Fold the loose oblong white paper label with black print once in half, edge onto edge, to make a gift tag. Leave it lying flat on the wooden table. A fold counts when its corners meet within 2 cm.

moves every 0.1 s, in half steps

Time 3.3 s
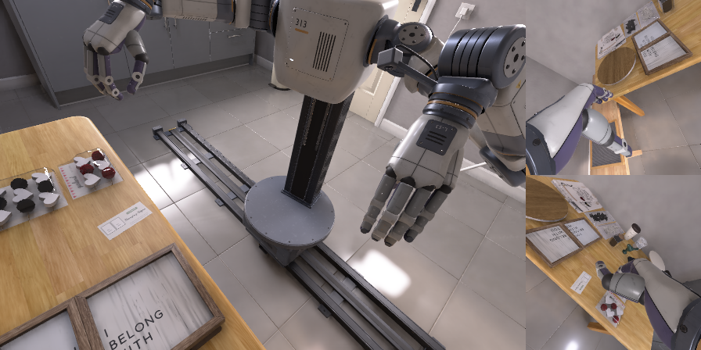C542 R443560370500600501442500419000t569570593i521569625m504568625r487565622l474560609e425540462 L553570316500600500559500581096t515512623i521394624m504394625r488393622l472396602e634568352

R500502500t507504490 L497502502
R498510494502500499500t507505490 L482512516496500505500
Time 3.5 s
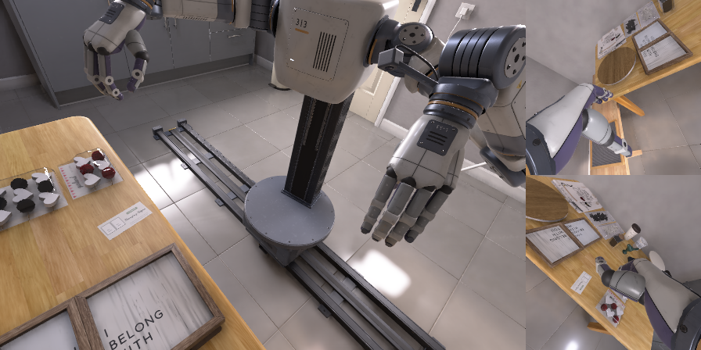C542 R443560370500600501442500419000t574572587i521569625m504568625r487565622l474561610e425540462 L553570316500600500559500581096t515512623i521394624m504394625r488393622l472396602e634568352

R497520488502500496500t506505489l503500499 L465524534489502509500
R496532479506502494500t505505490 L448540552484504515500
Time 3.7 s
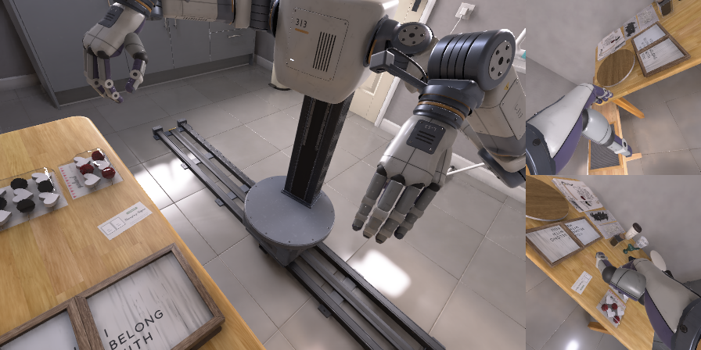C542 R443561369501600501442501419000t579576580i521569625m504568625r487565622l474561609e425541461 L550572319497600497559504581096t515512623i521394624m504394625r488393622l472396602e634570352

R496540474506502494500t503505490 L435548562480504517500
R496546474507502493500t502504492 L430554568480504520500
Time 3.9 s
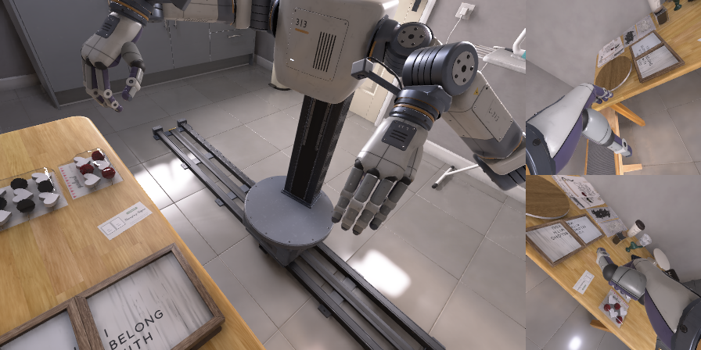C542 R442565366503600504441505419000t581579573i521569625m504568625r487565622l474561609e426542459 L543576324492599490559513579096t515512623i521394624m504394625r488393622l472396602e634573354

R496546474506502494500t501503494 L425556569480504520500
R494544475506502494500 L427556568480504520500
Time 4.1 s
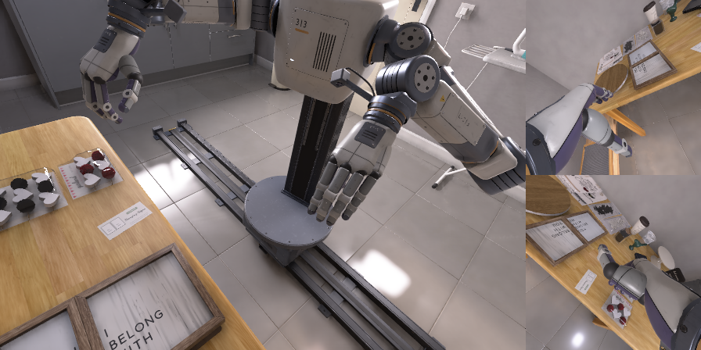C542 R442570364505600506441508420000t582581569i521569625m504568625r487565622l474561609e427544457 L536582330485597483559523577096t515512623i521394624m504394625r488393622l472396602e632579355

R496544474506500494500 L427556568480504520500
R494546475507500493500 L429558567478504521500
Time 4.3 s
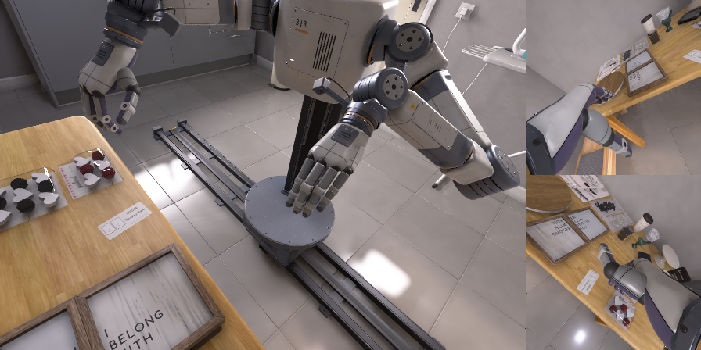C542 R442574362507599508441511420000t582582567i521569625m504568625r487565622l474561609e428545454 L528587337478595476558532575096t515512623i521394624m504394625r488393622l472396602e628586357

R494546475507502493500 L426560566477504519500
R494546475506502494500 L426560563478504518500
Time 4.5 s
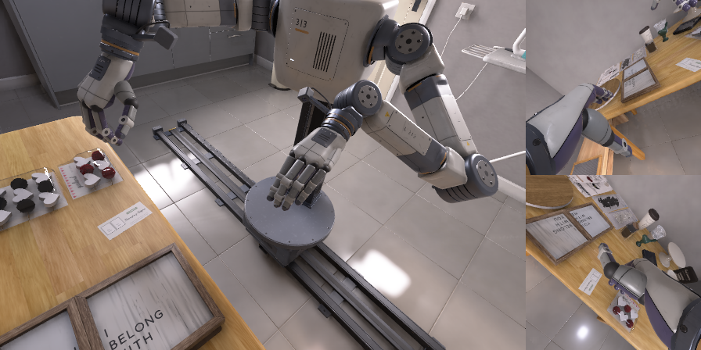C542 R441579359510599511441515421000t582582567i521569625m504568625r487565622l474561609e429547452 L521593343472591469557542571096t515512623i521394624m504394625r488393622l472396602e623594360

R495544477505502492500 L426558563480504520500
R495546477505502492500 L426562563478504521500e460572553
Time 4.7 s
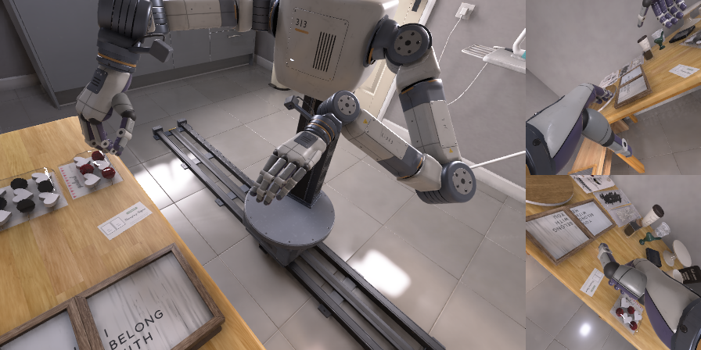C542 R441583357512598513441518421000t582582567i521569625m504568625r487565622l474561609e430549450 L513598349466587464555550567096t515512623i521394624m504394625r488393622l472396602e618602365

R494548480506502494500 L425562561477504519500
R494548480506502494500 L425564557477504519500
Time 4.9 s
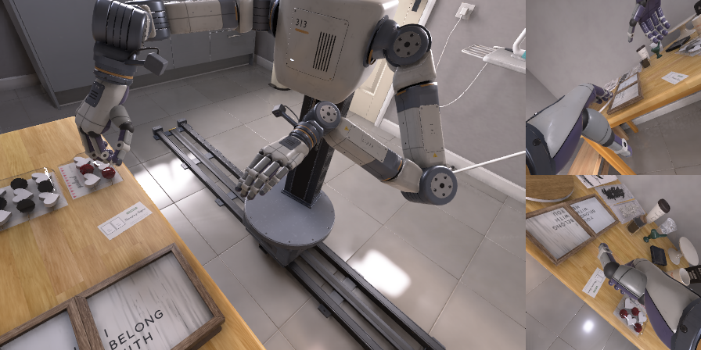C542 R440588355515598515441521422000t582582567i521569625m504568625r487565622l474561609e431551448 L505604354459581458552559562096t515512623i521394624m504394625r488393622l472396602e614608370

R493548481506502494500 L427564556478504521500
R494546480507502493500 L428566555478504521500e464548563
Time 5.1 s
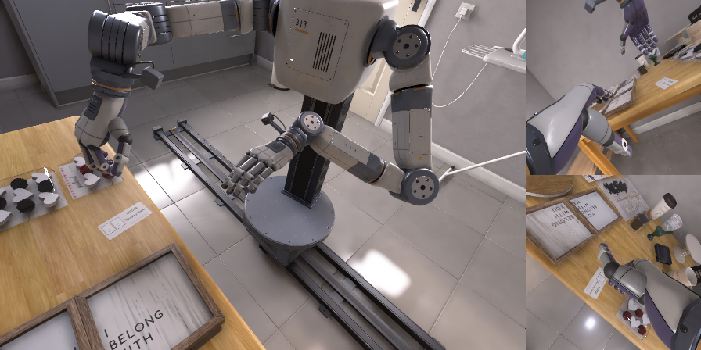C542 R440592353517597517441524423000t582582567i521569625m504568625r487565622l474561609e433552446 L498610360454575452549566557096t515512623i521394624m504394625r488393622l472396602e610615377

R493546481506502494500 L425568554478504521500e460540556
R493548481506500494500 L425570550477506519500
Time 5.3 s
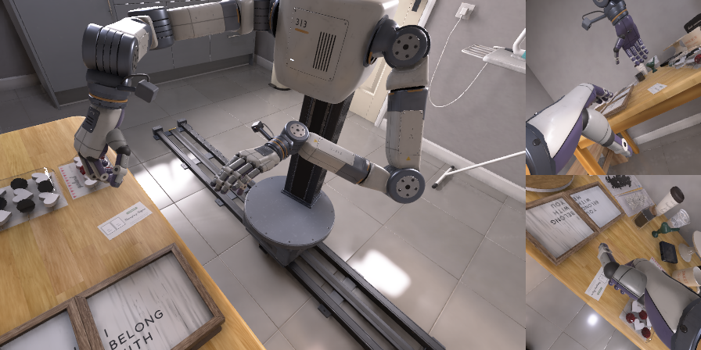C542 R440597351520596519441527424000t582582567i521569625m504568625r487565622l474561609e435554443 L490616365448567447544574551096t515512623i521394624m504394625r488393622l472396602e606619382

R492552484506502494500 L424574548478506518500
R493550485506502494500 L425574543480504520500
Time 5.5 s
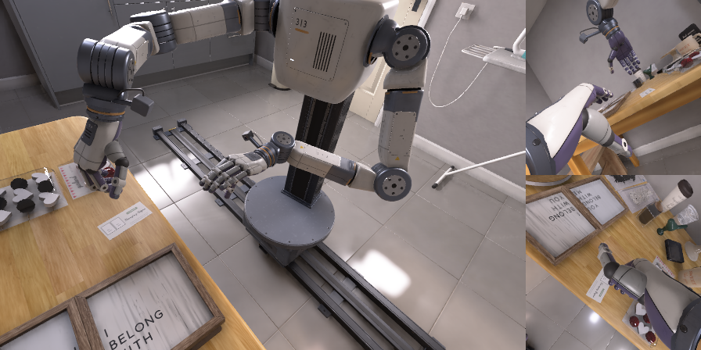C542 R439602350522595521441530425000t582582567i521569625m504568625r487565622l474561609e436556441 L482623369443560444541580544096t515512623i521394624m504394625r488393622l472396602e601622388

R493548485507502493500 L426580537480504520500e431518537
R491550486507500493500 L427584530478504521500e422508526
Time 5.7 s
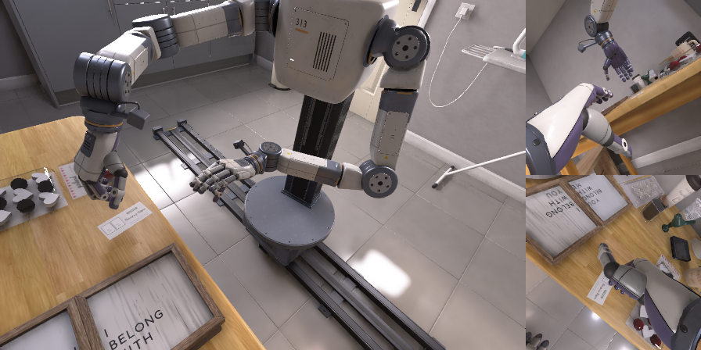C542 R438606348524594524442533426000t582582567i521569625m504568625r487565622l474561609e438558439 L475631373439552440535585538096t515512623i521394624m504394625r488393622l472396602e595624392

R491548486506502494500 L429584519477504519500e413500520
R492542491504502495500 L442574509482504516500
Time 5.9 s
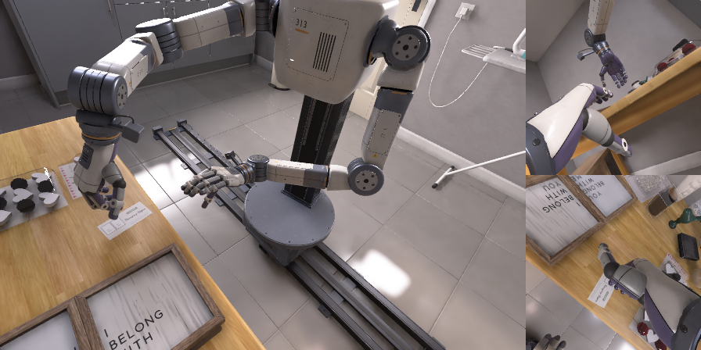C542 R437611347526593526442537427000t582582567i521569625m504568625r487565622l474561609e441559436 L467639375435542437530591530096t515512623i521394624m504394625r488393622l472396602e586624394

R496534493504502495500 L457562499487504513500
R498526497 L471548492489504509500
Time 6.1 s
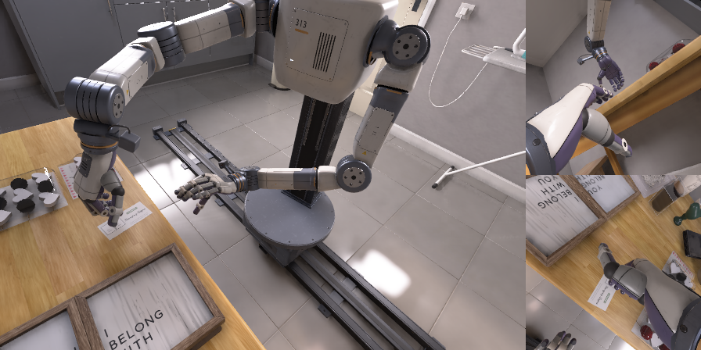C542 R437615347528592527442539428000t582582567i521569625m504568625r487565622l474561609e442561435 L462645375432536436526593525096t515512623i521394624m504394625r488393622l472396602e578624396

R500518496502500499500 L480536491493502507500
L490518492
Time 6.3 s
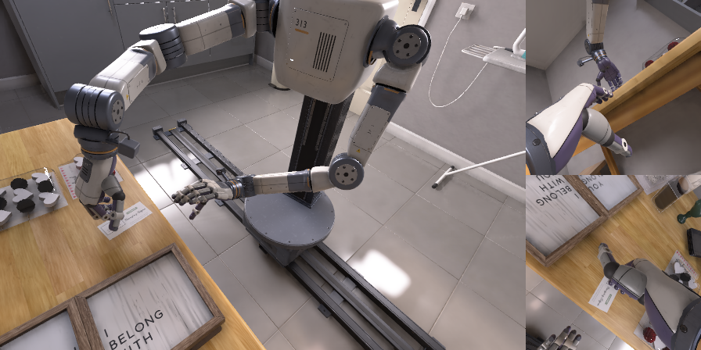C542 R437617346529592528443540428000t582582567i521569625m504568625r487565622l474561609e443561434 L460648374430532435523595521096t515512623i521394624m504394625r488393622l472396602e574623397

hold
hold
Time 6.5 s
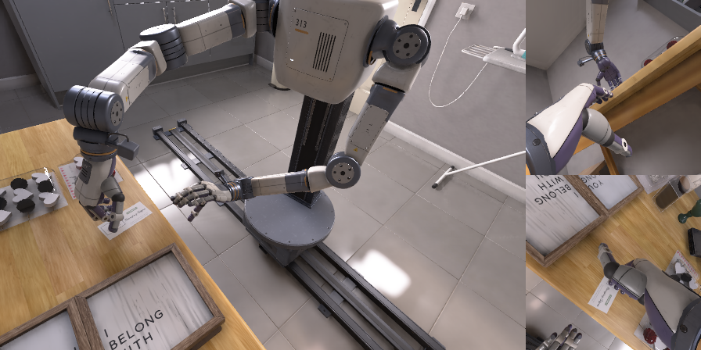C542 R437617346529592528443540428000t582582567i521569625m504568625r487565622l474561609e444561434 L460649374430531435523595521096t515512623i521394624m504394625r488393622l472396602e572622397

R500500500
hold
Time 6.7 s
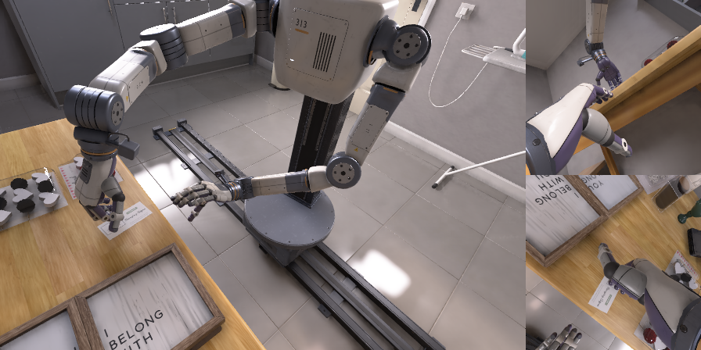C542 R437617346529592528443540428000t582582567i521569625m504568625r487565622l474561609e444561434 L460649374430531435523595522096t515512623i521394624m504394625r488393622l472396602e573622397

R501506502
R504518502
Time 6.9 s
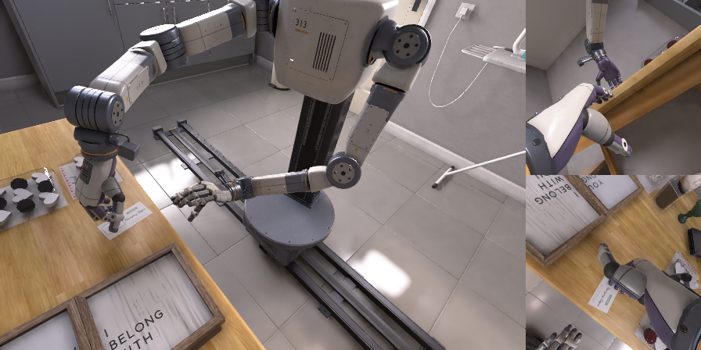C542 R437618346529592528443540428000t582582567i521569625m504568625r487565622l474561609e443561434 L460649374430531435523595522096t515512623i521394624m504394625r488393622l472396602e573622397

R505528504
R508532505499500498500
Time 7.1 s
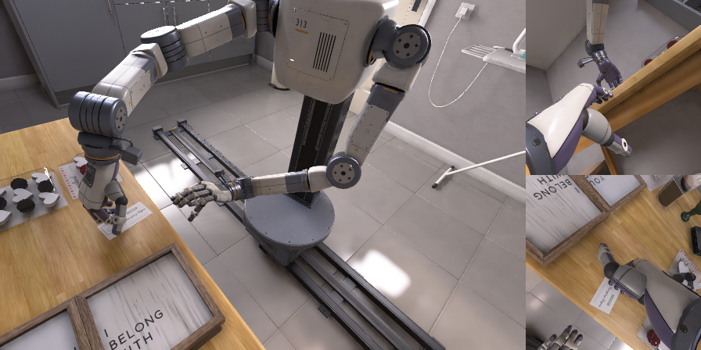C542 R438621347529592528443540428000t582582567i521569625m504568625r487565622l474561609e444563434 L460649374430531435523595522096t515512623i521394624m504394625r488393622l472396602e573622397

R505526504
R501516502
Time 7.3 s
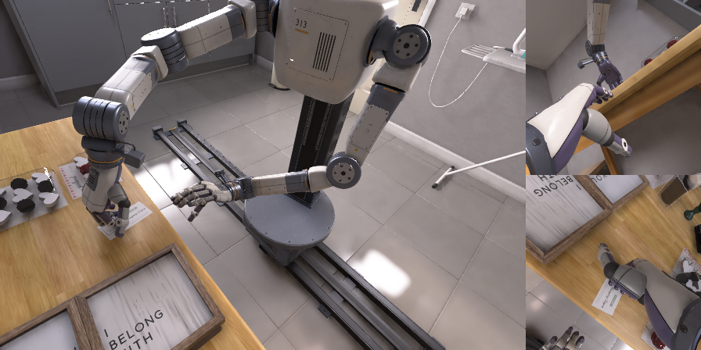C542 R438623347529592527443539428000t582582567i521568625m504567625r487565622l474561609e443564435 L460649374430531435523595522096t515512623i521394624m504394625r488393622l472396602e573622397

R499510503
hold
hold
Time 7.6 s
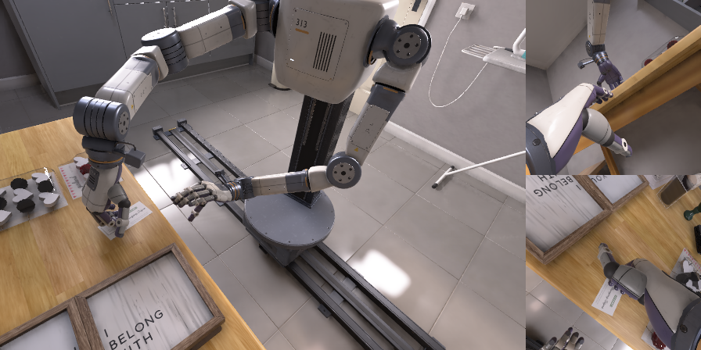C542 R438623347529592527443539428000t582582567i521567625m504566625r487565622l474561609e443564435 L460649374430531435523595522096t515512623i521394624m504394625r488393622l472396602e573622397

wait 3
R503508505503502498500
R507508512503504498500
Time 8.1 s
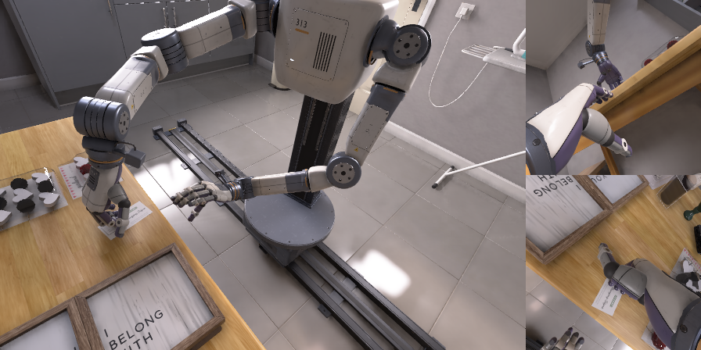C542 R438623347529592527443539428000t582582567i521567625m504566625r487565622l474561609e443564435 L460649374430531435523595522096t515512623i521394624m504394625r488393622l472396602e573622397

R517508520502510499500
R528508532503514501500
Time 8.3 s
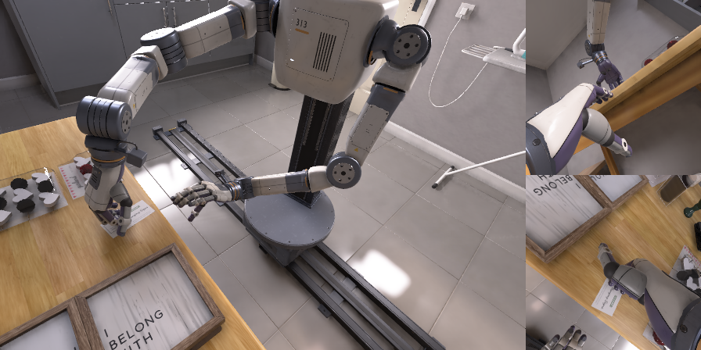C542 R439623348530592526441539430000t582582567i521567625m504566625r487565622l474561609e442565437 L460649374430531435523595522096t515512623i521394624m504394625r488393622l472396602e573622397

R532508536502516499500
R529508534502516499500
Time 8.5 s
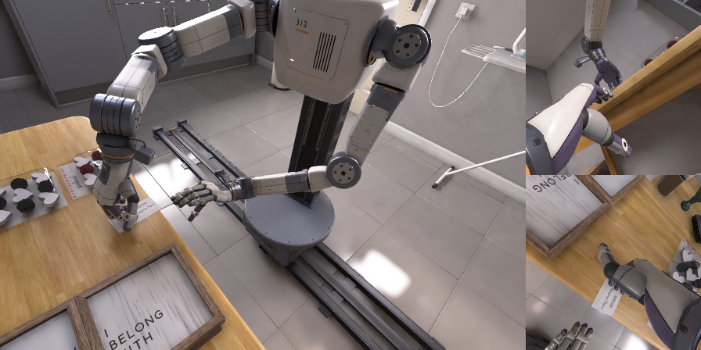C542 R443623351531592524437539433000t582582567i521567625m504566625r487565622l474561609e439565440 L460649374430531435523595522096t515512623i521394624m504394625r488393622l472396602e573622397

R522508527502512499500
R517508520503510498500
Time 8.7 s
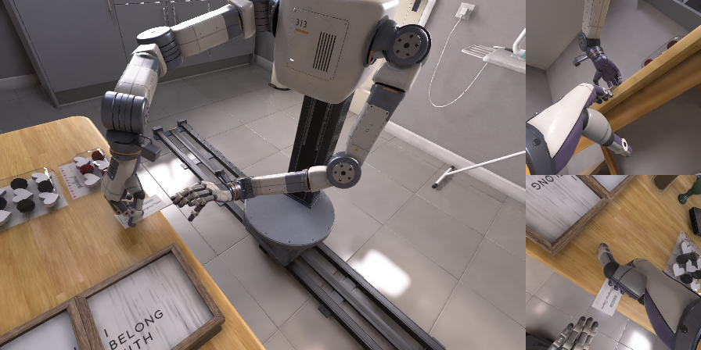C542 R445623354532592522434539436000t582582567i521567625m504566625r487565622l474561609e438566443 L460649374430531435523595522096t515512623i521394624m504394625r488393622l472396602e573622397

R513508513
hold
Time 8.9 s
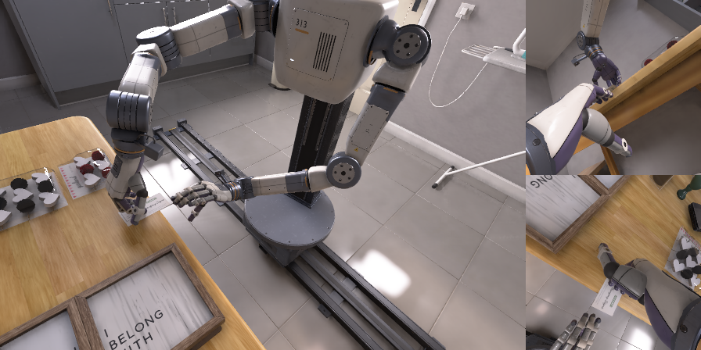C542 R446623355533592522433539437000t582582567i521567625m504566625r487565622l474561609e437566443 L460649374430531435523595522096t515512623i521394624m504394625r488393622l472396602e573622397

hold
hold
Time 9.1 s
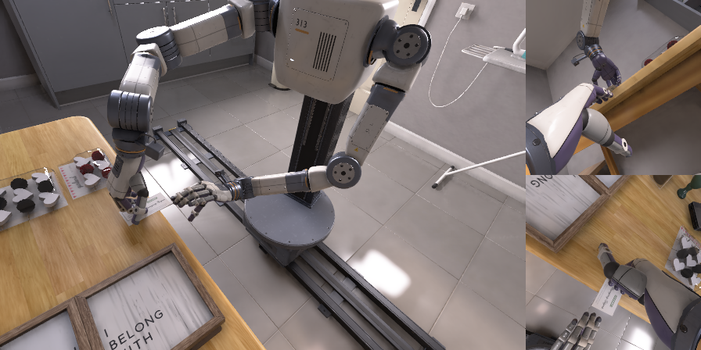C542 R446623355533592522433539438000t582582567i521567625m504566625r487565622l474561609e437566443 L460649374430531435523595522096t515512623i521394624m504394625r488393622l472396602e573622397

L485498488
L471494476
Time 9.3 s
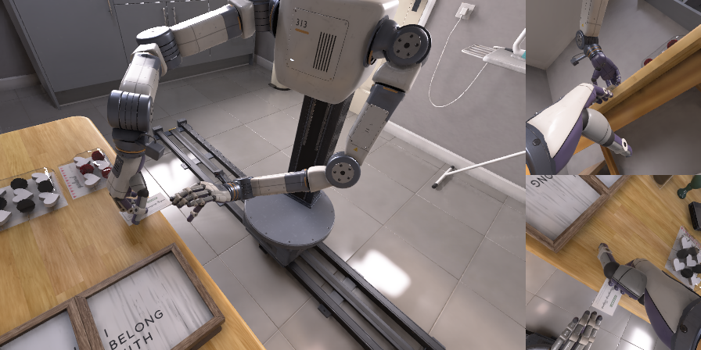C542 R446623355533592522433539438000t582582567i521567625m504566625r487565622l474561609e437566443 L458649372430531435523595522096t515512623i521394624m504394625r488393622l472396602e572622397

L464490469
L470488474
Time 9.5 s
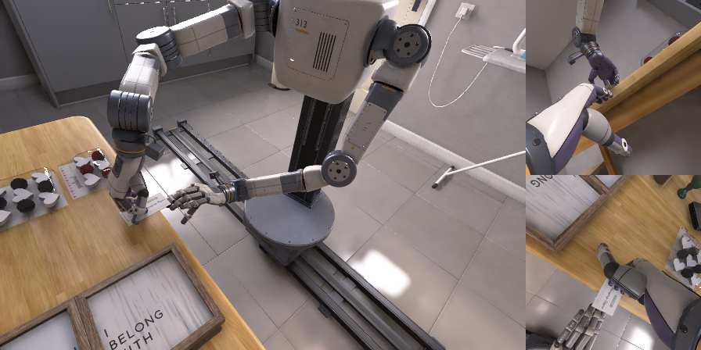C542 R446623355533592522433539438000t582582567i521567625m504566625r487565622l474561609e437566443 L455648369430531435523595521096t515512623i521394624m504394625r488393622l472396602e568621396

L479476482501500497500
L490466492504500495500
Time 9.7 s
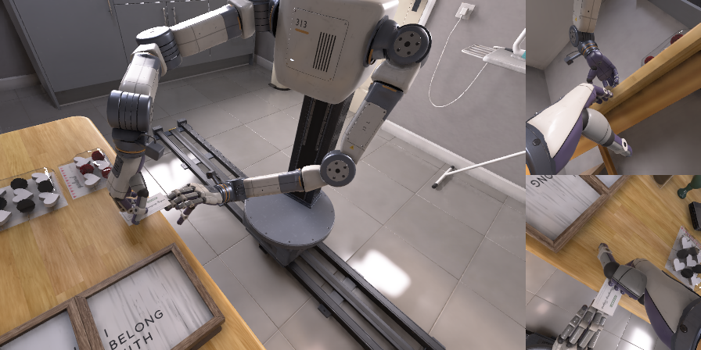C542 R446623355533592522433539438000t582582567i521567625m504566625r487565622l474561609e437566443 L453645368431532436524595522096t515512623i521394624m504394625r488393622l472396602e567620395

Ri500502501 L495460496506500494500
L497458495507500493500
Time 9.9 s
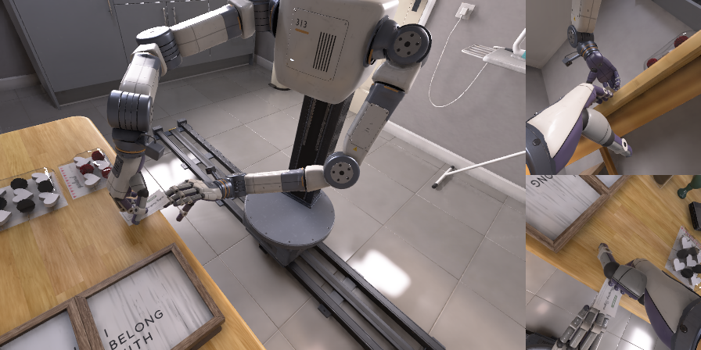C542 R446623355533592522433539438000t582582567i521567625m504566625r487565622l474561609e437566443 L453641368431535436526594524096t515512623i521394624m504394625r488393622l472396602e569620394

L494458494508500490500
L490462492510502489500
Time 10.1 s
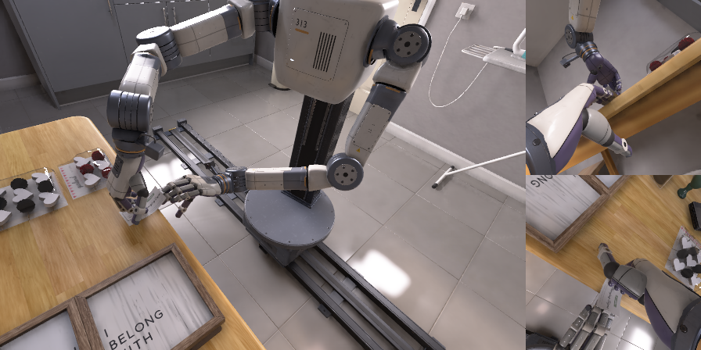C542 R446623355533592522433539438000t582582567i521566625m504566625r487565622l474561609e437566443 L452638367433540437529592527096t515512623i521394624m504394625r488393622l472396602e571620393

L485470488510502489500
L482474483508500490500
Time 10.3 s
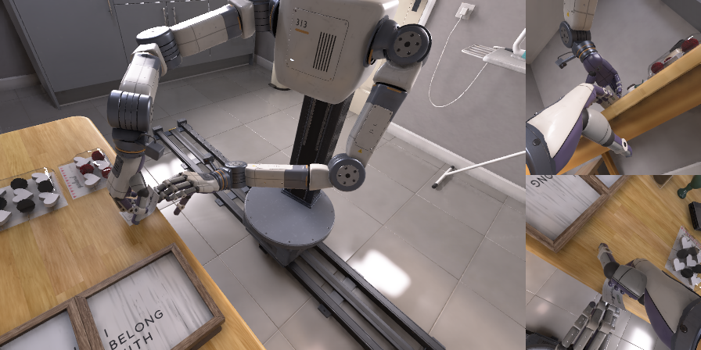C542 R446623355533592522433539438000t582582567i521566625m504566625r487565622l474561609e437566443 L451635366434544439533590530096t515512623i521394624m504394625r487393622l472396602e572620392

L478484481506500491500
L477490479507500493500
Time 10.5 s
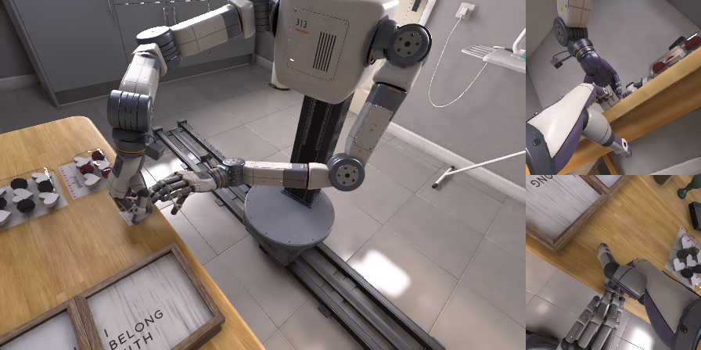C542 R446623355533592522433539438000t582582567i521566625m504566625r487565622l474561609e437566443 L449633364435547440535588532096t515512623i521394624m504394625r488393622l472396602e571620391

L479498482506500494500m500499500
L484500486
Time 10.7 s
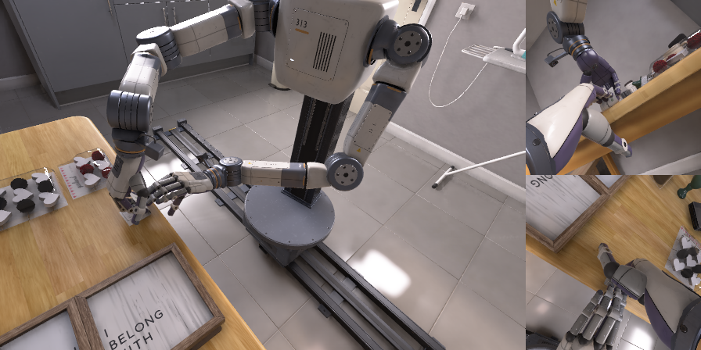C542 R446623355533592522433539438000t582582567i521566625m504566625r487565622l474561609e437566443 L447633362436549441536587533096t515512623i521394624m504396625r488393622l472396602e569619391

L490502492
L498502497m500496500
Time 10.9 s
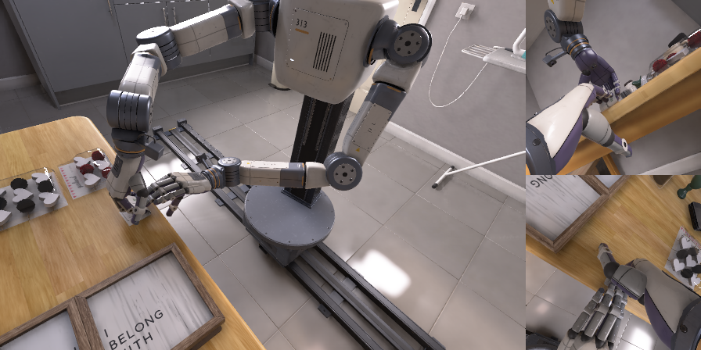C542 R446623355533592522433539438000t582582567i521567625m504567625r487565622l474561609e437566443 L447633362436549441536587533096t515512623i521394624m504397626r488393622l472396602e569619391

L514498510502500496500m501494500
R502508503 L527494523504500495500m501494499
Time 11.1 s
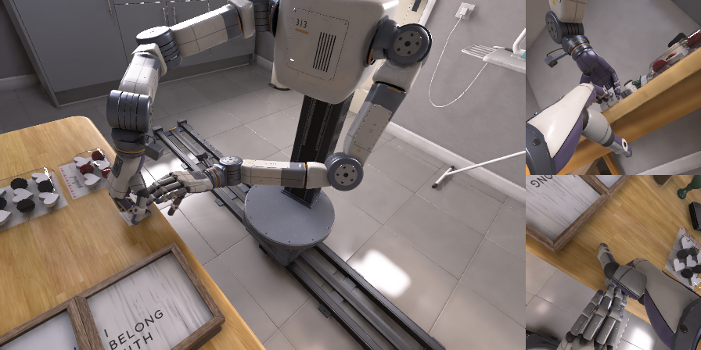C542 R446623355533592522433539437000t582582567i521567625m504567625r487565622l474561609e437566443 L448633363437550441537586534096t515512623i521394624m504394626r488393622l472396602e570619391

R502498503 L532492527506500494500m501495499
R497490499 L523492521506500494500
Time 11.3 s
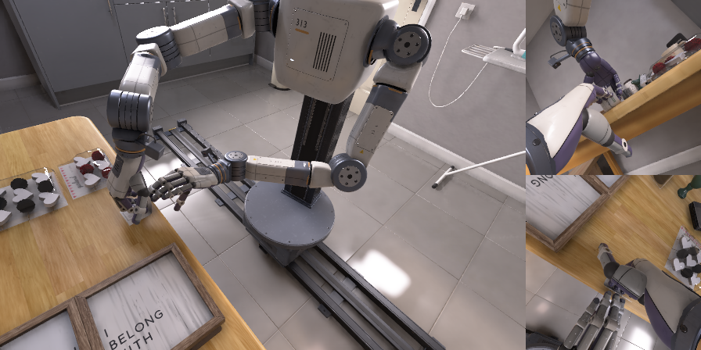C542 R446622355533592523433540438000t582582567i521568625m504567625r487565622l474561609e437566443 L451632366438553442539585536096t515512623i521394624m505391625r488393622l472396602e573621392

R479486482 L514494510506500494500m500501500
R461490465 L506496506504500495500m499502500
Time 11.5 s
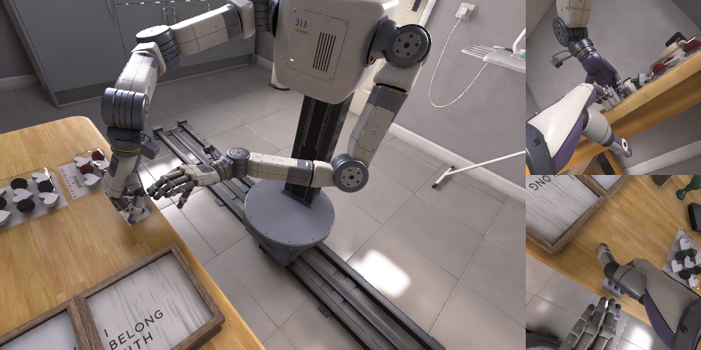C542 R444621353534591523433540438000t582582567i521569626m504567625r487565622l474561609e437565442 L452631367439555443540584537096t515512623i521394624m505392625r488393622l472396602e575622393

R458496463 L501498502504500495500m499502500
R468504473 L497498499504500495500
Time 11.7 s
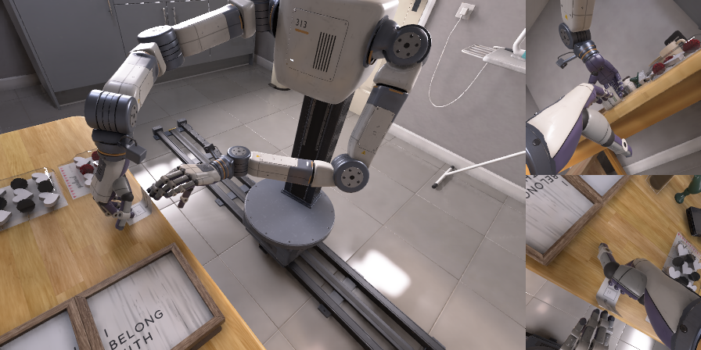C542 R440621350534591523433541438000t582582567i521569626m504567625r487565622l474561609e440564439 L453631367440557444542582538096t515512623i521394624m504393625r488393622l472396602e575622393

R484512486 L496498498504500495500
R494518494 L497498499
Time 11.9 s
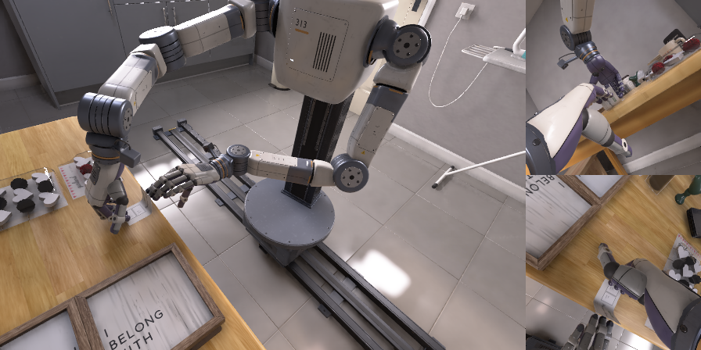C542 R439622349534591523433541438000t582582567i521569626m504567625r487565622l474561609e442564437 L452631367441558445543581539096t515512623i521394624m504393625r488393622l472396602e575622393

R500516500 L499498498502500499500
hold
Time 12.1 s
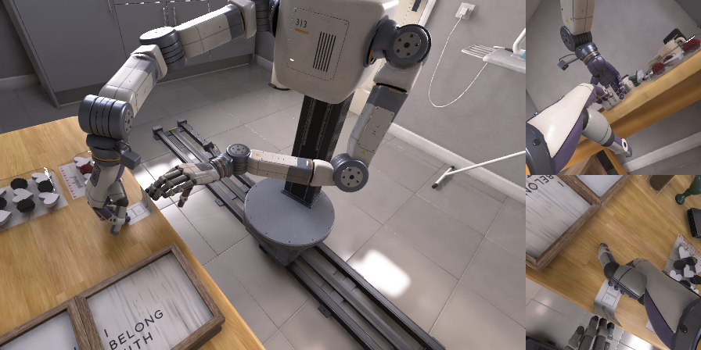C542 R439623348533591523433540438000t582582567i521567625m504567625r487565622l474561609e442564436 L452631367441559445543581540096t515512623i521394624m504393625r488393622l472396602e574621393

R501508502
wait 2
R501498502
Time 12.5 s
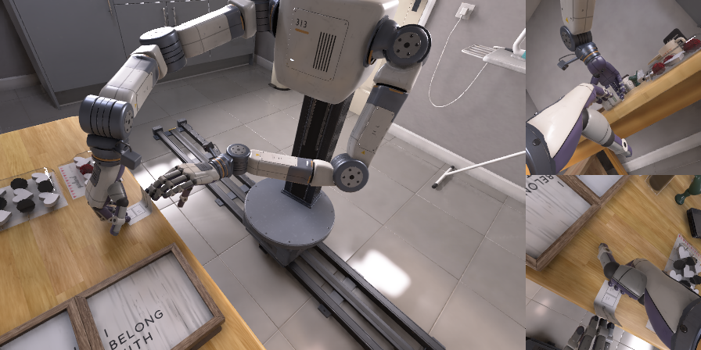C542 R438623348533592523433540438000t582582567i521566625m504566625r487565622l474561609e442564436 L452631367441559445543581540096t515512623i521394624m504393625r488393622l472396602e574621393

R505488504
R522486519507498493500
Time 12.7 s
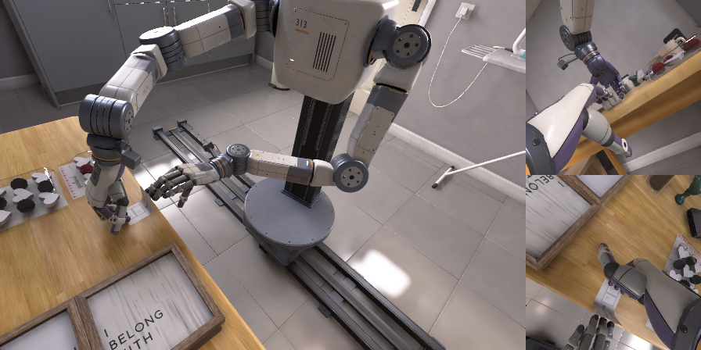C542 R439622349533591523433540438000t582582567i521568625m504567625r487565622l474561609e442564437 L452631367441559445543581540096t515512623i521394624m504393625r488393622l472396602e575621393

R537488533514494484500
R539494535518492479500
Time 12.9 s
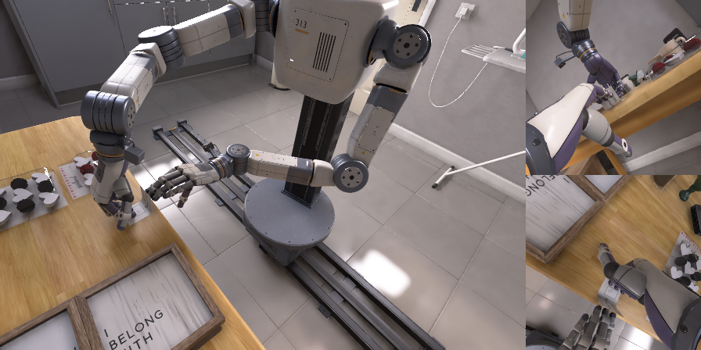C542 R442621352537589527436546439000t582582567i521569626m504567625r487565622l474561609e440564438 L452631367441559445543581540096t515512623i521394624m504393625r488393622l472396602e575621393

R529500524517494482500
R515504512511496488500
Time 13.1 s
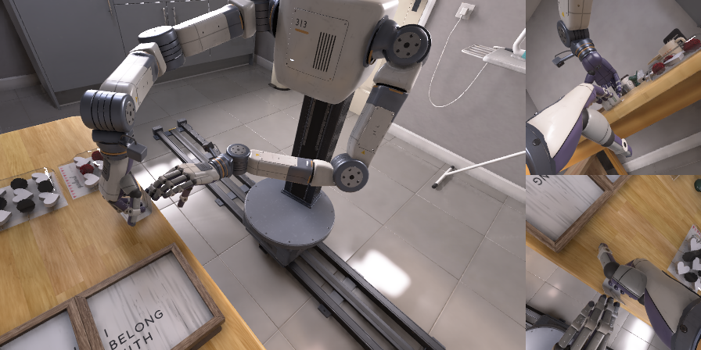C542 R446620355542585533440553440000t582582567i521569626m504567625r487565622l474561609e441564437 L452631367441559445543581540096t515512623i521394624m504393625r488393622l472396602e575621393

R505508504
R500512500
